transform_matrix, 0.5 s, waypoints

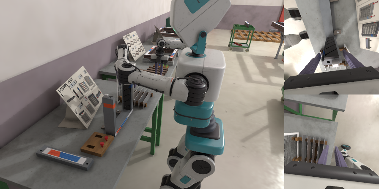R 341 -433 185, 0 0 -100, -100 -1 0, 26. L 487 -136 216, 0 -24 -97, 100 -1 0, 95. Base. Camera 47 966 772, 26 -84 -47, -95 -30 2
right matrix: 0.013 -1.000 0.001 0.341 -1.000 -0.013 -0.001 -0.433 0.001 -0.001 -1.000 0.185; gripper: 0.026
left matrix: 0.005 1.000 -0.005 0.487 0.970 -0.006 -0.242 -0.136 -0.242 -0.003 -0.970 0.216; gripper: 0.095
base: 0.000 0.000 0.000

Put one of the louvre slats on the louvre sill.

right matrix: -0.005 -1.000 -0.004 0.390 -1.000 0.005 -0.004 -0.324 0.004 0.004 -1.000 0.116; gripper: 0.021
left matrix: 0.006 1.000 -0.002 0.485 1.000 -0.006 0.000 -0.041 0.000 -0.002 -1.000 0.315
